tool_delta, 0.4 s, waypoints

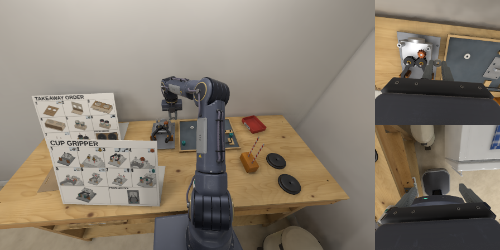R 406 433 -90, 0 100 0, 11 0 -99, 110. L -86 579 643, 0 100 2, 100 0 8, 21. Base. Head 84 45. Camera 687, 0 71 71, 100 0 0

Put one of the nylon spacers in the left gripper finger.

R500500500500500500500 L481438499500500500480 B500500500
